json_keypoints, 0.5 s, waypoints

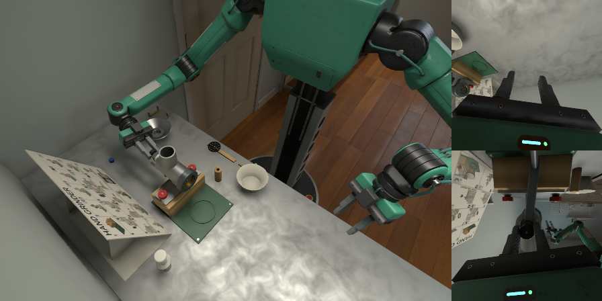R 608 -260 159, 11 97 -24, -98 7 -18, 26. L 483 354 263, 40 -22 -89, 53 85 3, 46. Base. Camera 889 285 864, -50 -39 -77, -63 77 2
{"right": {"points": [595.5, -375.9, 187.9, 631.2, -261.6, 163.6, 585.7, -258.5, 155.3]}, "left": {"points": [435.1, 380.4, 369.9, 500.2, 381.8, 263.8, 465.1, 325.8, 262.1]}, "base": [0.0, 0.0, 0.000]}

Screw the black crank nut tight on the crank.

{"right": {"points": [593.4, -376.6, 188.9, 615.6, -263.3, 154.5, 602.7, -258.2, 169.0]}, "left": {"points": [434.6, 380.7, 369.9, 499.7, 382.1, 263.8, 464.6, 326.1, 262.2]}, "base": [0.1, 0.0, 0.000]}
